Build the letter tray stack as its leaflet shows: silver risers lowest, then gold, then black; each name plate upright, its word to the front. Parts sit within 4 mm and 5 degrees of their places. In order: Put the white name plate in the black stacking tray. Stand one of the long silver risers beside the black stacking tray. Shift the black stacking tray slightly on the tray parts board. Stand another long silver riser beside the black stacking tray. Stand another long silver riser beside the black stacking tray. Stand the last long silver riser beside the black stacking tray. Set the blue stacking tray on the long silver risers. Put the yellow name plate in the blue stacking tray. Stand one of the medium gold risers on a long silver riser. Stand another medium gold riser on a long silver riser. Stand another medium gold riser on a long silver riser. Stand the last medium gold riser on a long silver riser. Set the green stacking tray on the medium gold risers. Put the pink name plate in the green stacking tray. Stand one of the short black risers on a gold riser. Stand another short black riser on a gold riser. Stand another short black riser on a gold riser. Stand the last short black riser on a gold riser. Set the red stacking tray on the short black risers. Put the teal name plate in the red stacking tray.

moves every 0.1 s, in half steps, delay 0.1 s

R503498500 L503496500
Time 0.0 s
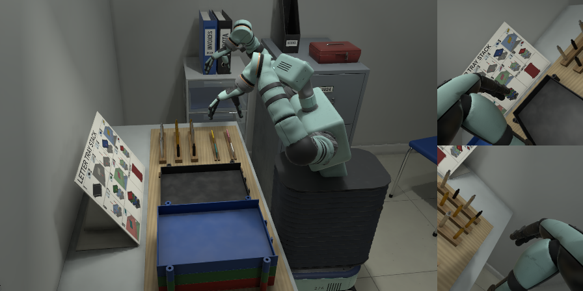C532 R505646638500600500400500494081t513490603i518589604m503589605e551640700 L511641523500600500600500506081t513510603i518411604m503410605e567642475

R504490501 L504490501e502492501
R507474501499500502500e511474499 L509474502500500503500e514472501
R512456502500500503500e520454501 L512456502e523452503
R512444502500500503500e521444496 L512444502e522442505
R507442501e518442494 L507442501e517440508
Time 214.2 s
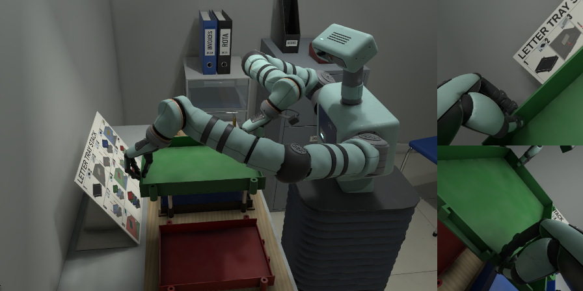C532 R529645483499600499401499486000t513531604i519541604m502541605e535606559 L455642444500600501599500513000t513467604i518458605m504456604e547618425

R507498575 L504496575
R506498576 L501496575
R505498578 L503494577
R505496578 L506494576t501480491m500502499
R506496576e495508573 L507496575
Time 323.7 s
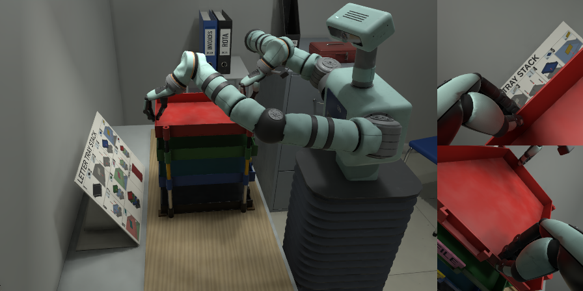C532 R530635539500600500401500487000t515533604i519543605m506543606e542604614 L456632500489599499599511513000t513466604i517456605m504455604e539613457

hold
hold
hold
L504498498
R502498497 L504500498
R502500497 L504502498
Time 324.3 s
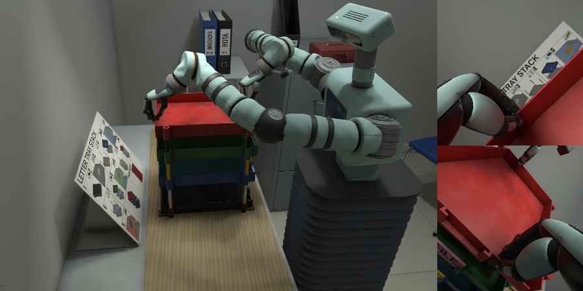C532 R530635539500600500401500487000t515533604i519543605m506543606e542603614 L456632500489599499599511513000t513466603i517456605m504455604e539613457

R503502500
L504502498
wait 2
Rt502517493i499493497m499491495 Lt502487495i500511495m500504498
R501498498t501506498i499498499m499497499 L503500500t501496499i500504499m500501500
Rt500499500i500501500m500501500 L503498500t500501500i500499500m500499500
R502496497t500499500i500502500m500502500 L503496500t500501500i499499500m500499500
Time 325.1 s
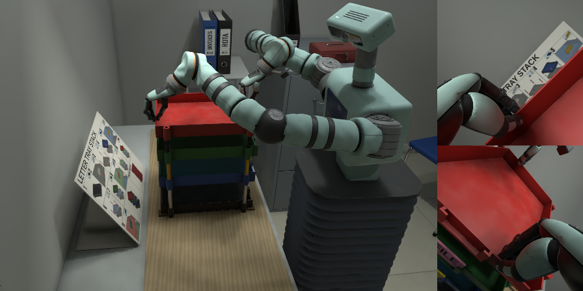C532 R530635539500600500401500487000t515532605i518543605m506543606e542604614 L457632500489599499599511513000t513467604i518455606m503455604e539613457

Rt500499500i500502500m500502500 Lt500502500i499498500m500498500
Rt500498500i500502500m500502500 L503496500t500502500i499498500m500498500
Rt500495500i500506500m500507500 Lt500506500i499493500m500494500
Rt499489499i500511500m500511499 Lt500512500i500487499m500488500
R503496500t499489500i500513500m499513499 Li501488500m500489501
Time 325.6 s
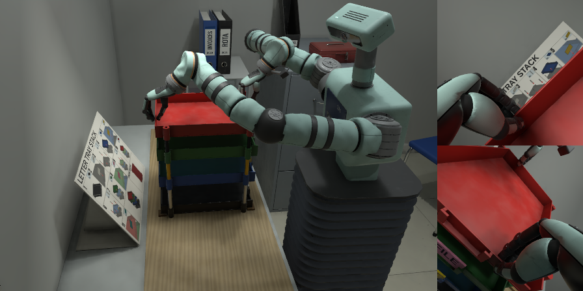C532 R530635539500600500401500487008t514528605i519548605m506548606e542603614 L456632500489599499599511513008t513471604i516451606m503450604e539613457

Rt499493500m498510499 Li501492500
Ri499505500
Ri499502500 Lt500502501
R503496500
R503488500 L504490498
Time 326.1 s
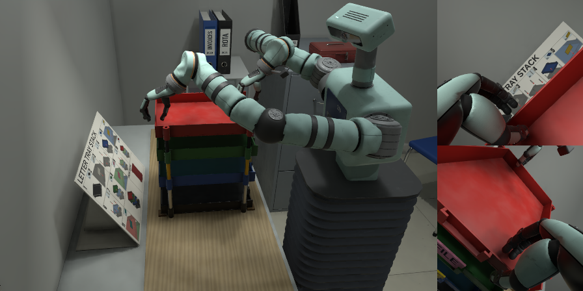C532 R530635539500600500401500487028t513519605i518559605m504560605e542603614 L456632500489599499599511513027t512481604i517441605m503441605e539613457

R501480498 L504482498
R501470498 L504476498
R503460500 L504470498
R501454506 L507464495
R493452515 L512462489
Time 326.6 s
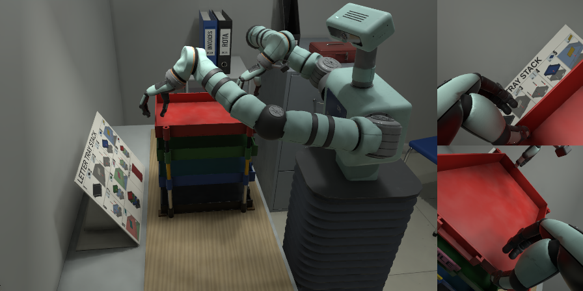C532 R530628539500600500401500487028t513519605i518559605m504560605e544598615 L456626500489599499599511513028t512481605i517441605m503441605e539610458

R480468538e514514531 L517472472
R470490558e515540548 L522484456
R462498567e520546555 L525494446500500497500
R459496574e528544555 L527500440
R459494577e532540553 L531498435
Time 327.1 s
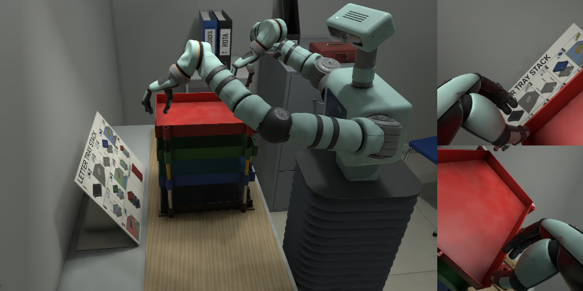C532 R522623553500600499401500486028t513519605i518559605m504560605e551605628 L461622489489599499599511512028t512481605i517440605m503441605e541610445

R459498577e529540546 L534500432501500496500
R459500577 L532498431
R460510576 L530500430
R465532564e523552529 L532498431500500497500
R471556549e518560522 L531498432501500496500
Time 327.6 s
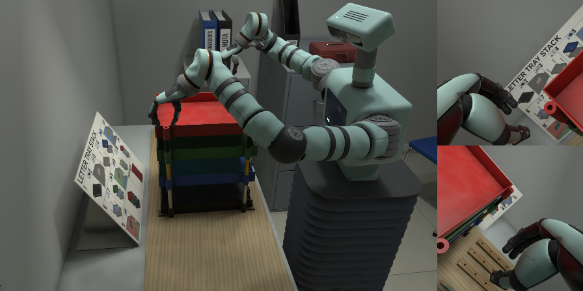C532 R511624573500600499401500486028t513519605i518559605m504560605e558614638 L468622473491600499599509512028t512481605i517440605m503441605e546612431

R482572529e515562517 L532500431
R489582514e513562513 L534500432501498496500
R495586506e512564507 L537508435
R498584506e515564504 L542516441500498497500
R499586504e516564502 L545528446501498496500
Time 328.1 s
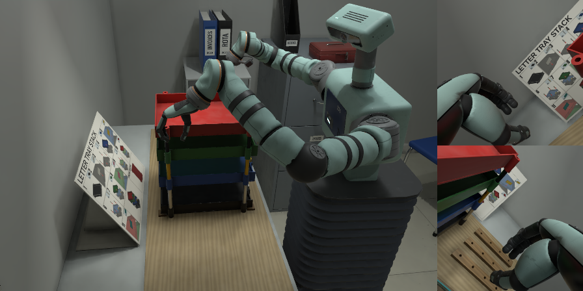C532 R505647581500600500401500487028t513519605i518559605m504560605e565634643 L478624453493600500599507513028t512481605i517440605m503441605e558615413

R500588503e516564500 L546536452501496496500
R499590504e520566498 L546544462501496496500
R498590506e522566495 L545548466501496496500
R496590505e522566492 L545548469500494497500
R498590503e522564489 L546548471500494497500
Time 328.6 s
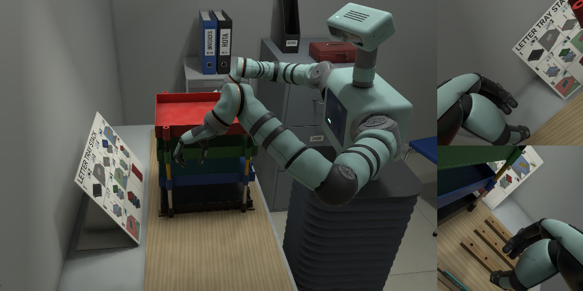C532 R504673582500600500401500487028t513519605i518559605m504560605e571652643 L490636441496600500598504517028t512481605i517440605m503441605e571620401

R499586502e523558487 L544544474501496496500
R502584501e524554486 L540540476
R502578501 L536536477500496497500
R501570498 L531532481
R502558497 L525524484500498497500
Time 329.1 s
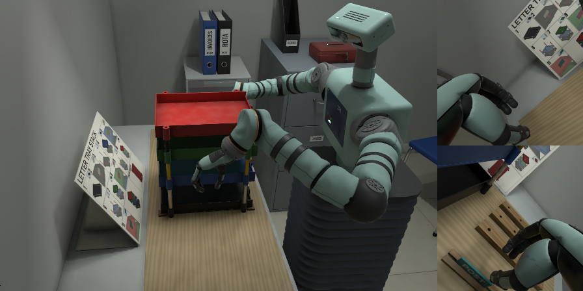C532 R504696583500600500401500487028t513519605i518559605m504560605e577666640 L501648434498600500598502521028t512481605i517440605m503441605e583622394

R502548497 L523520487501498498500
R502538497 L520516491501498498500
R504528498 L517512491
R503520500 L513508493
R503510500 L511506496501498498500
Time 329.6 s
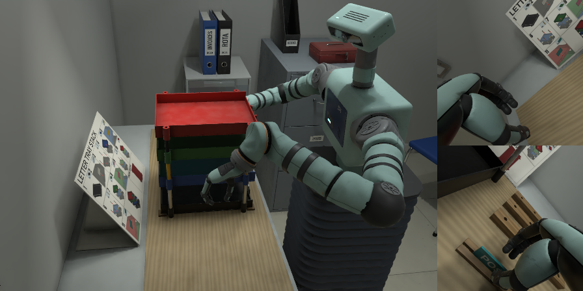C532 R504708582500600500401500487028t513519605i518559605m504560605e580671637 L506654431499600500597501522028t512481605i517440605m503441605e589622392

R503502500
L503498500
hold
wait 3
L500496503
hold
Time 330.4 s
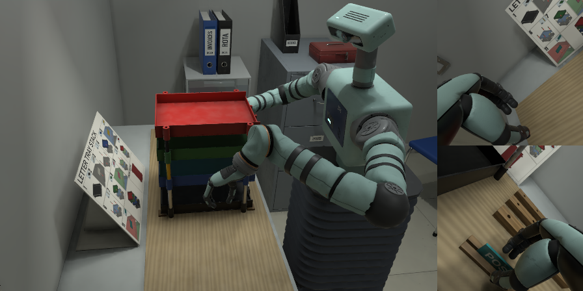C532 R504709582500600500401500487028t513519605i518559605m504560605e580671637 L507655430499600501597500523028t512481605i517440605m503441605e590622391

hold
hold
R502498501t500506500i500495500m499496500
R500500500
Rt500506500i500495500m500495500
Rt500505500i500495500m500495500
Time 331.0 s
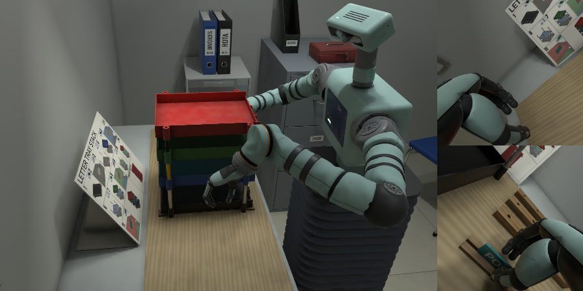C532 R504710582500600500401500487020t513524605i518555605m503557605e580671637 L506655431499600501597500523028t512481605i517440605m503441605e589622392

R502498501t499505500i500495500m500495500
Rt499505500i500495500m500495500
Rt500505500i500495500m500495500
Rt500505500i500495500m500495500
Rt500505500i500495500m500495500
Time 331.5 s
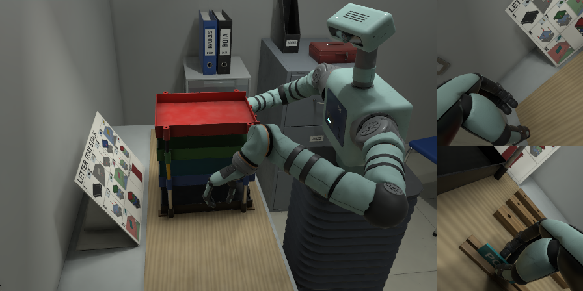C532 R504710582500600500401500487007t513530605i518549606m503550605e580671637 L506655431499600501597500523028t512481605i517440605m503441605e589622392

Rt500506500i500494500m500495500
Rt500504500m500495500
Rt500503499i500497499m500499500
Rt501508497i500495498m500499499
Rt501513495i499493497m500498498
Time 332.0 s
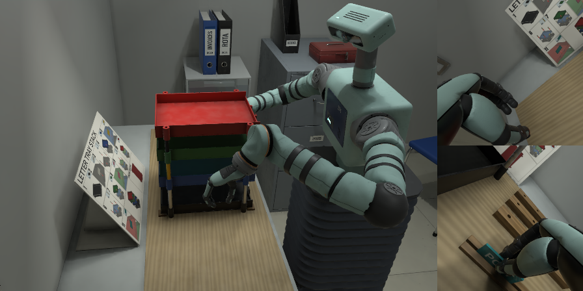C532 R504710582500600500401500487000t512532606i518544606m503545606e580671637 L506655431499600501597500523028t512481605i517440605m503441605e589622392

Rt502516494i499493497m500497498
Ri499493496
Ri500493497
Ri500493497
hold
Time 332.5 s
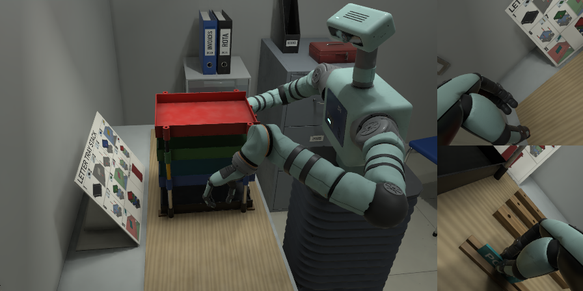C532 R504710582500600500401500487000t513533605i517543606m503545605e580671637 L506655431499600501597500523028t512481605i517440605m503441605e589622391

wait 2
R502492501
R502486501
R502478501
R503470500
R503462500
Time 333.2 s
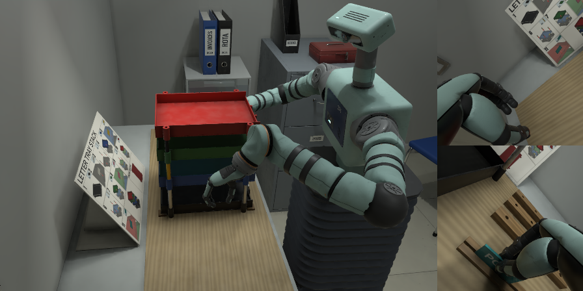C532 R504707582500600500401500487000t512533605i518543606m503545605e579670638 L506655431499600501597500523028t512481605i517440605m503441605e589622392

R503454500
R503444500
R503436500
R506428499
R506420499
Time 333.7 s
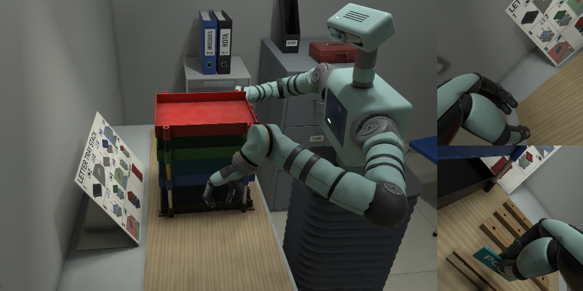C532 R504694582499600500401499487000t512533605i518543606m503546605e576664640 L506655431499600501597500523028t512481605i517440605m503441605e589622392

R507416498499500502500
R508412496
R509412495
R508414493500500500500e474452500
R507414495500500503500
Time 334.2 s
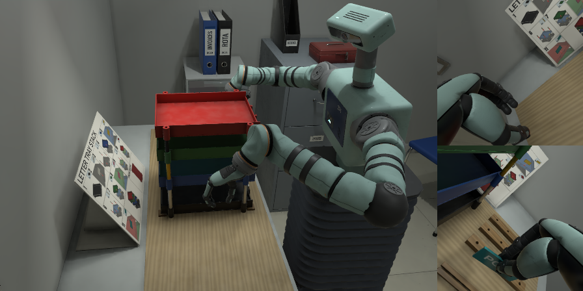C532 R506669581498600500401498487000t512533605i518543606m503546605e568647643 L506655431499600501597500523028t512481605i517440605m503441605e589622392

R505412497
R507414495 L503498500
R505412497
R507412498499500502500e484448495
R507412498e485452493
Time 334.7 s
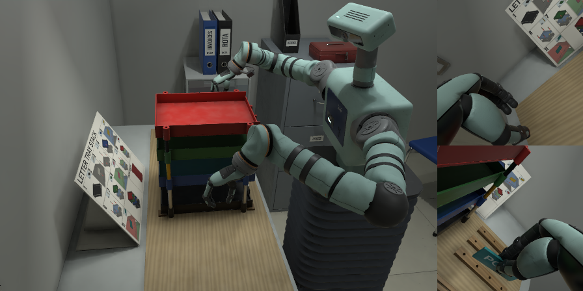C532 R507648579497600500401497487000t512533605i518543606m503546605e564633643 L506655431499600501597500523028t512481605i517440605m503441605e589621391

R508412496499500502500e485446490
R511414493e486444489
R514416483500500503500e482444483
R518424471e477448477
R526448452500500503500
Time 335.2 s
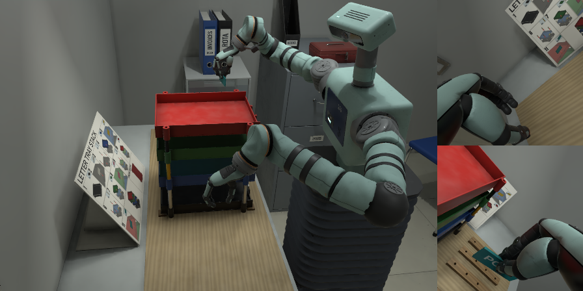C532 R509625577495600499401495487000t512533605i518543606m503546605e560618640 L506655431499600501597500523028t512481605i517440605m503441605e589621391

R532470434
R537486425498498503500
R539496422498498503500t504515494i499494497m501496498
R538500423e464468449
R538498423499500502500e464468443
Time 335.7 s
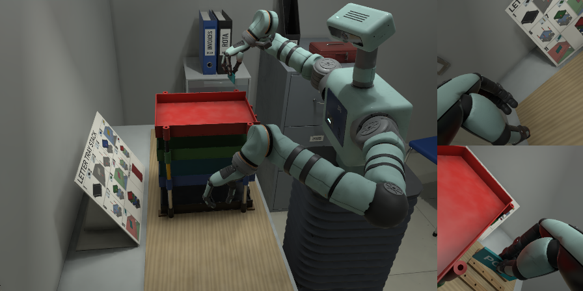C532 R518618557492600499401492487000t512533605i518543606m503546605e550604627 L506655430499600501597500523028t512481605i517440605m503441605e589621391

R541500423498500503500e467466438
R540502424e473464435
R537502427498500503500e477466433
R535504431e480470433
R533502439499498502500e483474438
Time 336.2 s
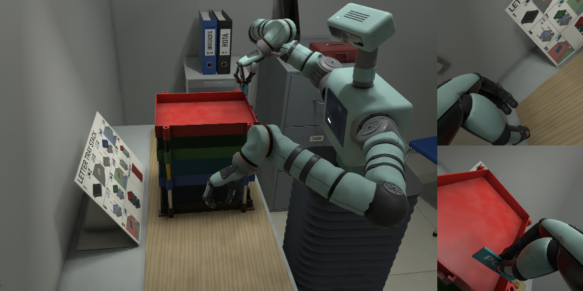C532 R528619535490599499401490487000t512533605i518543606m504546605e543593609 L506655430500600501597500523028t512481605i517440605m503441605e589622391

R528504448499498502500
R524516463
R517528478
R507528491
R502524501
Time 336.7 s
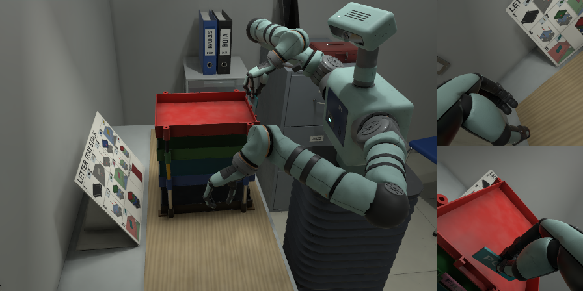C532 R533624524489599499402489487000t512533605i518543606m504546605e540590599 L507655430499600501597500523028t512481605i517440605m503441605e589621392

R502516504
R502510504
hold
Rt505515495i499494497
hold
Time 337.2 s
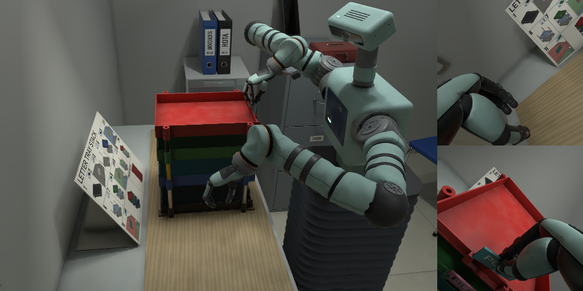C532 R533628524489599498402489486000t512533605i518543606m504546605e540592599 L506655430499600501597500523028t512481605i517440605m503441605e589621392

hold
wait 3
R502498504
hold
hold
hold
